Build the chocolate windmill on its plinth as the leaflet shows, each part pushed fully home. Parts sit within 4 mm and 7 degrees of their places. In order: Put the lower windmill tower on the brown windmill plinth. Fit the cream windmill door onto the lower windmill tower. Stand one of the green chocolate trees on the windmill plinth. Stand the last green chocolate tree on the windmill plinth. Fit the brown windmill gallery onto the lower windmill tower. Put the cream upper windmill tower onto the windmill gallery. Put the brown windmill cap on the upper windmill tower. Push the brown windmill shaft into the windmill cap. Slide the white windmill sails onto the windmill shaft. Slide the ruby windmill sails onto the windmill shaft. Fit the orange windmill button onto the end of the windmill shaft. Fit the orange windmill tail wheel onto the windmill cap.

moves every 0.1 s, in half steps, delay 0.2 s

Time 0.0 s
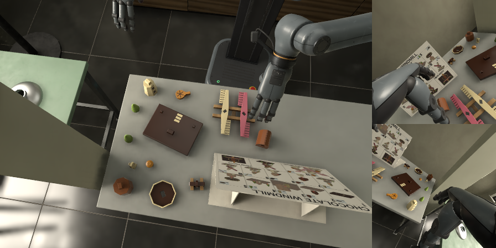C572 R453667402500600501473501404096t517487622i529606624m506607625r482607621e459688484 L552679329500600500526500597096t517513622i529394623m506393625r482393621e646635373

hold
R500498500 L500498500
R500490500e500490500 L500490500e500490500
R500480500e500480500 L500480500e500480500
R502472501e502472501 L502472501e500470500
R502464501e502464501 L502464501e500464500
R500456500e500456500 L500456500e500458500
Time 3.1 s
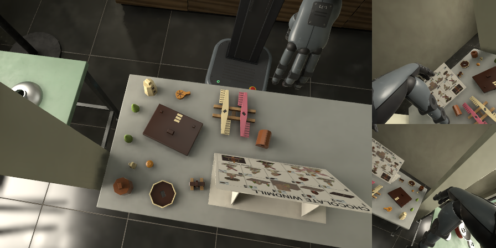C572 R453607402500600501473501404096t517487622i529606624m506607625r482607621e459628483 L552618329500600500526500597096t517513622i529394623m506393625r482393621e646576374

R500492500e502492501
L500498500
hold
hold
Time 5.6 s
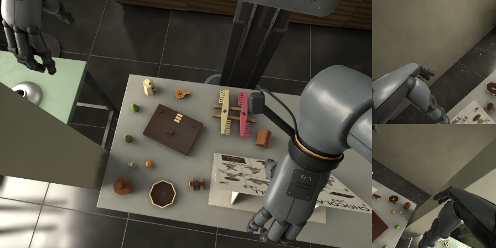C572 R431605324500600502473502404096t517487622i529606623m506607625r482607621e438625407 L530616251500600500526500597096t517513622i529394623m506393625r482393621e625572297

hold
hold
hold
hold
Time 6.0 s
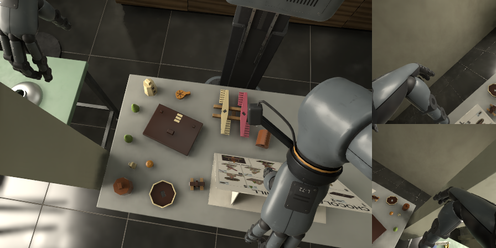C572 R432604325500600501473501404096t517487622i529606623m506607625r482607621e438625406 L531615252500600500526500597096t517513622i529394623m506393625r482393621e625572297

hold
hold
Rr501490501
Rr504458495
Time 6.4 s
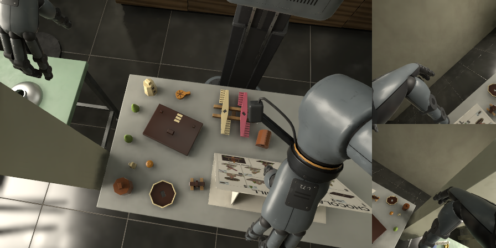C572 R431605324500600502473501404096t517487622i529606623m506607625r482607621e438625406 L530616251500600500526500597096t517513622i529394623m506393625r482393621e625572297

Rr505437468
Rr503449449
Rr501478455
Rr500497477
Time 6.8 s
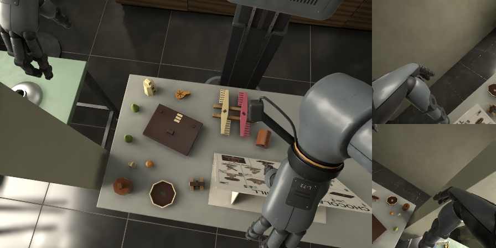C572 R432604325500600501473501404096t517487622i529606623m506607625r487550603e438625406 L531616252500600500526500597096t517513622i529394623m506393625r482393621e625572297

Rr500500492
Rr500500497
R501512491502506501500t500506502i499494501m500494500e497488512
R502532472504516501500t500511502i499489501m500488500e490462532
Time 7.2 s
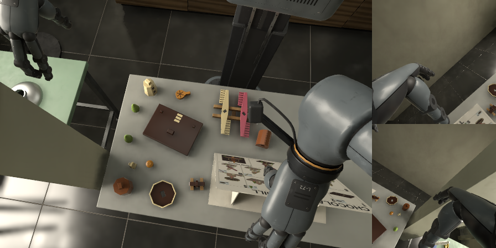C572 R431605324500600501473501404096t517487622i529606623m506607625r487540568e438625406 L531616252500600500526500597096t517513622i529394623m506393625r482393621e625572297

R503550453509526501500t500505502i500498501m500497501e484440535
R503566442509532501500t500515502i500494501m500492500r500500498e484442513
R505576431511536502500t500503500i500496500m500497500r500500501e483452479
R506580427511538502500t500507501i500495500r500500499
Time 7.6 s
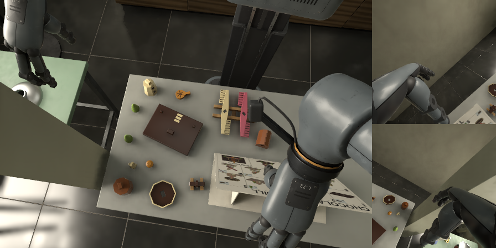C572 R432615316500600508457507410086t517497624i528600625m506599625r487540566e435614411 L530616252500600500526500597096t517513622i529394623m506393625r482393621e625572297

R504582426511536502500t500515501i500494500m500493500r500500497
R503584427509532504500t500497499i500503499m500500499r500500501
R505588436506518506500t500496499i500502499m500499500r500500501
R508592442502500508500t500503500i500498500m500497500r500500499
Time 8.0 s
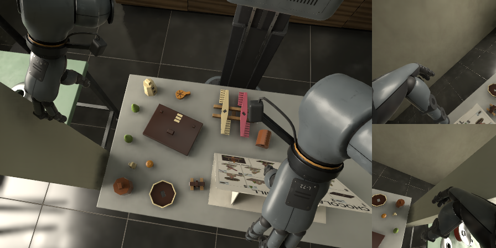C572 R433633300501599517435514425067t517509626i528592626m506592625r487540565e432607398 L531616252500600500526500597096t517513622i529394623m506393625r482393621e625572297

R512596450499482512500t500495499i500500499m500502500r500500501e515554467
R513598456498466513500r500500501e516552484
R514602461497458515500
R513600463495456514500m500501500
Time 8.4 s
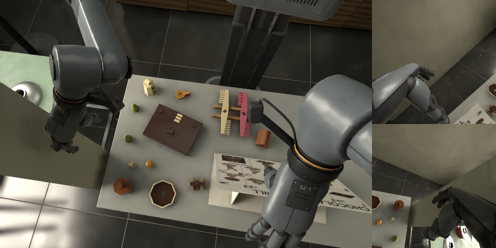C572 R434653289492598518442510419076t517502624i528593625m506594625r487540566e435617390 L531616252500600500526500597096t517513622i529394623m506393625r482393621e625572297

R513602463495454514500
R511604462497452515500
R512604460497452515500
R514602461495454514500
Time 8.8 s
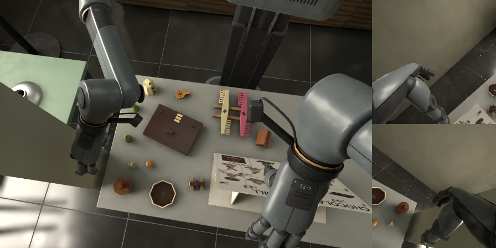C572 R436675281476596511472504404080t517499624i528594624m506595625r487540567e438625389 L531616252500600500526500597096t517513622i529394623m506393625r482393621e625572297

R514602461495454514500
R511602462495452514500
R510600463497456512500
R508596467498462511500
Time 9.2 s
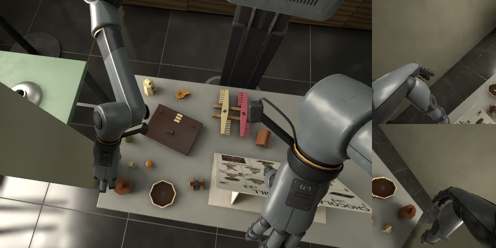C572 R438698272465593499506501400080t517499624i528594624m506595625r487540567e443632385 L531616252500600500526500597096t517513622i529394623m506393625r482393621e625572297

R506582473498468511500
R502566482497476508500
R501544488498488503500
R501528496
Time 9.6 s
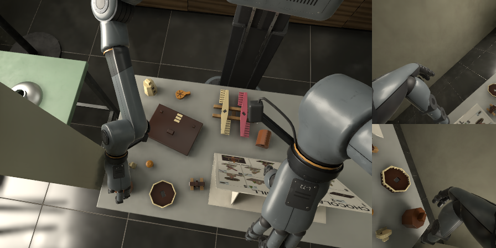C572 R439714267459591491527502404080t517499624i528594624m506595625r487540567e448638378 L530616252500600500526500597096t517513622i529394623m506393625r482393621e625572297

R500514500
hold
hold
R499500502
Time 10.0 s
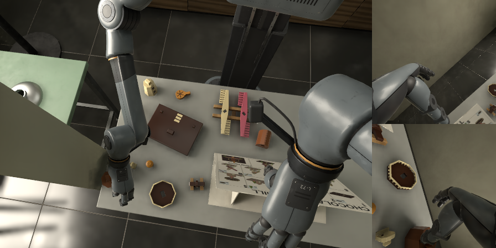C572 R439720266459591489530502405080t517499624i528594624m506595625r487540567e450639376 L531616252500600500526500597096t517513622i529394623m506393625r482393621e625572297

R482498512499502502500
R462498525498506503500
R451498530498506503500
R452498525
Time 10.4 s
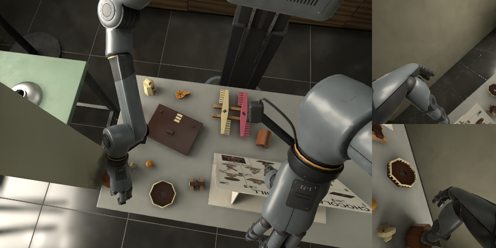C572 R434720269457590489527501404080t517499624i528594624m506595625r487540567e449639379 L531616252500600500526500597096t517513622i529394623m506393625r482393621e625572297

R462500517501502498500
R478500507502500497500
R490500500
R497500501
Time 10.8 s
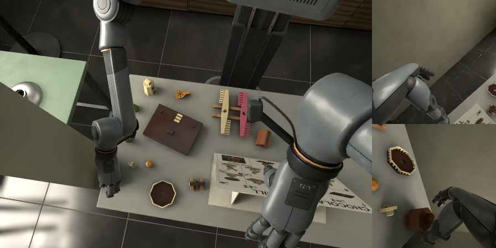C572 R426719272458590490527501404080t517499624i528594624m506595625r487540567e446637381 L530616252500600500526500597096t517513622i529394623m506393625r482393621e625572297

hold
hold
hold
hold
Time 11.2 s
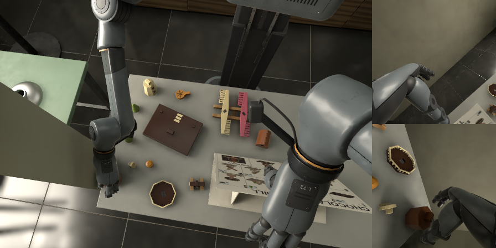C572 R427720272458590490527501404080t517499624i528594624m506595625r487540567e446636381 L531616252500600500526500597096t517513622i529394623m506393625r482393621e625572297

R499516502
R497532501
R497540501
R497540501498500499500
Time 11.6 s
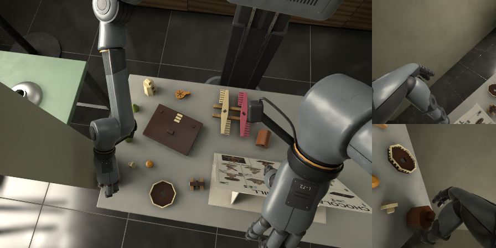C572 R426724272458590490527502404080t517499624i528594624m506595625r487540567e448638379 L531616252500600500526500597096t517513622i529394623m506393625r482393621e625572297

R497532501
R498518499
hold
R500500500
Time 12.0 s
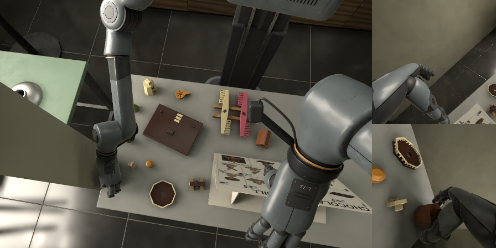C572 R426730272459591489527501404080t517499624i528594624m506595625r487540567e451641377 L530616252500600500526500597096t517513622i529394623m506393625r482393621e625572297

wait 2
R500500500t500505500i499493500m500494500
Rt500511500i499488500m500489500
Rt500511500i499487500m500488500
Rt500511500i499487500m500488500
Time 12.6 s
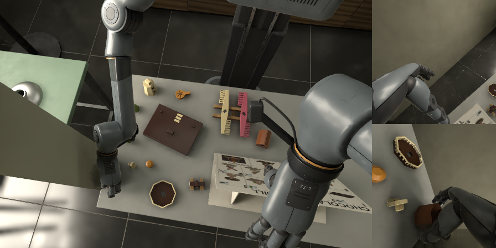C572 R426730272459591489527501404073t517501624i528590625m506592625r487540567e452641377 L531616252500600500526500597096t517513622i529394623m506393625r482393621e625572297

Rt500510500i499495500m500489500
Rt500498500i500499500m500500499
Rt501507500i500497500m500499499r500500499
Rt501516498i499493499m500495498r500500497
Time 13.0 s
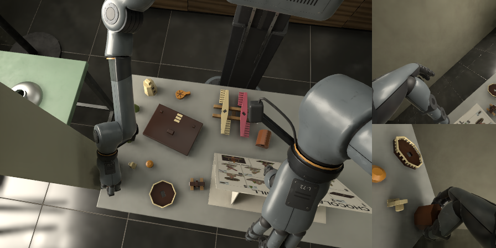C572 R426730272459591489527501404055t517509624i527580625m506581624r487540566e452641377 L531616252500600500526500597096t517513622i529394623m506393625r482393621e625572297

Rt501522497i499490499m500491498
Rr500500497
Rt502522497i499487498m500488498r500500497
Rr500500497
Rr500500497
hold
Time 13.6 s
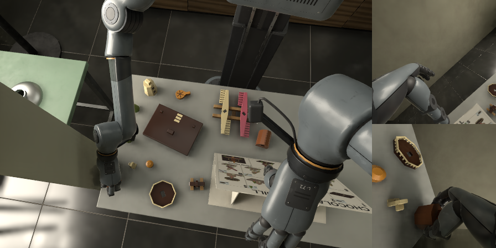C572 R426730272459591489527501404053t517511624i527580624m506580624r487540561e452641377 L530616252500600500526500597096t517513622i529394623m506393625r482393621e625572297

Rr500501497
R502488501501500498500
R502472504503502499500
R506450506505510496500i499488499r500501499e472472517
R514432515510522492500e467464521
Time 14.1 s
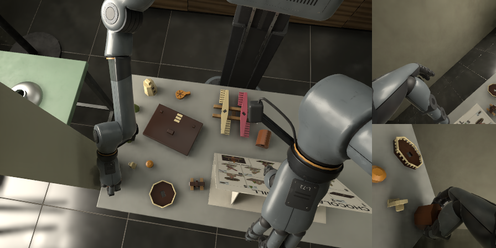C572 R426729272459591490527501404053t517511624i527580624m506580624r487541558e450640378 L530616252500600500526500597096t517513622i529394623m506393625r482393621e625572297

R525420524518536488500
R534416532523550484500
R539418539526560484500
R541428540527566485500
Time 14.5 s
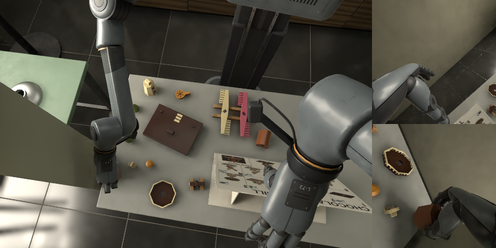C572 R430712278467594510501512401053t517511624i527580625m506580624r487542557e444633382 L530616252500600500526500597096t517513622i529394623m506393625r482393621e625572296

R542444541525570488500
R543458544521574490500e506504480
R547472544518576495500e512510479
R552482545517578500500
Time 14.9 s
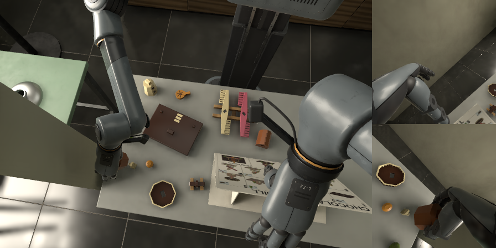C572 R439700287486592536461528412052t517511624i527580625m506580624r487542557e443632381 L531616252500600500526500597096t517513622i529394623m506393625r482393621e625572297

R556490545514578505500
R562496544513578509500
R566506542511578512500
R569518544510576517500e542542480
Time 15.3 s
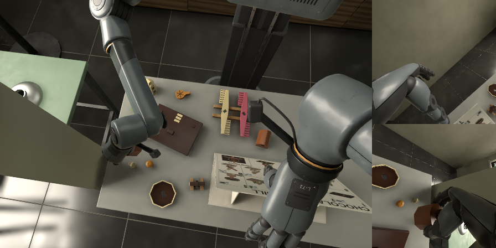C572 R450697297510588546420534451052t517511624i527580625m506580624r487542557e448638377 L530616252500600500526500597096t517513622i529394623m506393625r482393621e625572297

R571534545510572521500e513502470
R573550549510570528500e488462451
R565560551510566531500e495462443
R552564548510556528500e514486451
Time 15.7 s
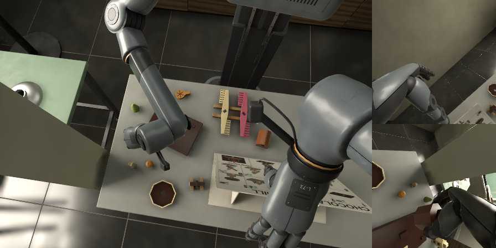C572 R466702307523588541403523504052t517511624i527580625m506580624r487542557e452639371 L531616252500600500526500597096t517513622i529394623m506393625r482393621e625572297

R543558536509544523500e523502462
R529548525506530516500e522504471
R517536514502516508500e515500478
R506522506501506503500e506496487
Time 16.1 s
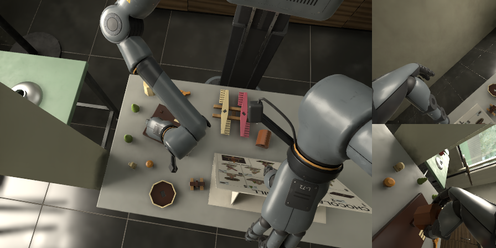C572 R477717317520590538410501543052t517511624i527580625m506580624r487542557e456638363 L531616252500600500526500597096t517513622i529394623m506393625r482393621e625572297

R499512502e503496492
Re499498497
hold
hold
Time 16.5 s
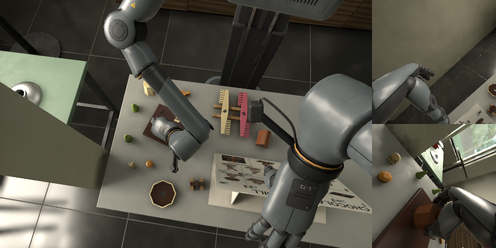C572 R477720318520590538411500546052t517511624i527580625m506580624r487542557e457637361 L530616252500600500526500597096t517513622i529394623m506393625r482393621e625572297

hold
R502498504497502501500
R506498506493502503500
R506498506492502502500
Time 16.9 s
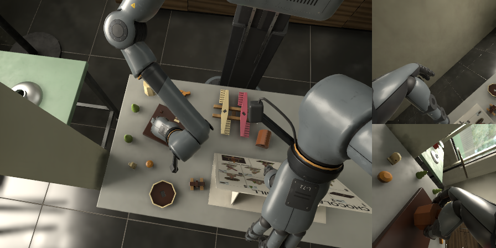C572 R477720318520591537411500547052t517511624i527580625m506580624r487542557e456637361 L531616252500600500526500597096t517513622i529394623m506393625r482393621e625572297

R504498505494502501500
R502498504
hold
hold
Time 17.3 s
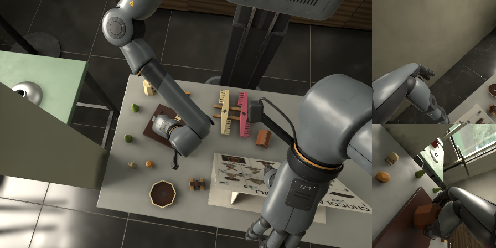C572 R478720319519592533412501547052t517511624i527580625m506580624r487542557e455637363 L530616252500600500526500597096t517513622i529394623m506393625r482393621e625572297

hold
R500500500
R502504501499500502500
R502506501
R502508501
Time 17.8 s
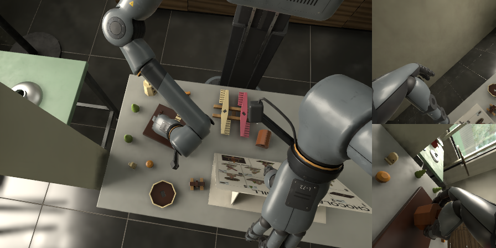C572 R478721319518593533412501547052t517511624i527580625m506580624r487542557e455637363 L530616252500600500526500597096t517513622i529394623m506393625r482393621e625572297

R500508500
R500508500
R500508500
R502508501
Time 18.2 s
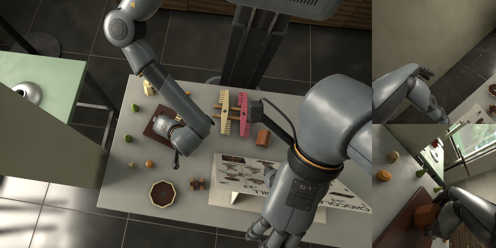C572 R478723319518593533412501547052t517511624i527580625m506580624r487542557e456638363 L531616252500600500526500597096t517513622i529394623m506393625r482393621e625572297

R502508501
R499508502
R500506500
hold
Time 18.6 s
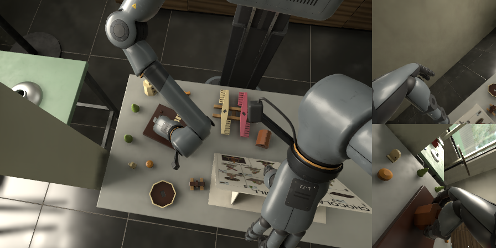C572 R478725319518593533412501547052t517511624i527579625m506579624r487542557e457639363 L531616252500600500526500597096t517513622i529394623m506393625r482393621e625572297

R500498500
hold
hold
hold
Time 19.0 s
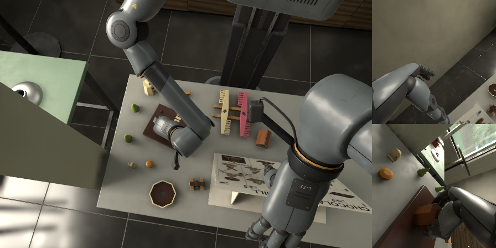C572 R478725319518593533412501547052t517511624i527580625m506579624r487542557e457639363 L531616252500600500526500597096t517513622i529394623m506393625r482393621e625572297

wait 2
R502500501t501516498i499491499m500493499
Rt500504500i500497500m500498500
Rt500499500i500501500m500501500
Rt500499500i500502500m500501500
Rt500499500i500502500m500502500
Rt500498500i500502500m500502500
Rt500494500i501506500m500507500r500499502
Rt500493500i501509500m500509500r500499505
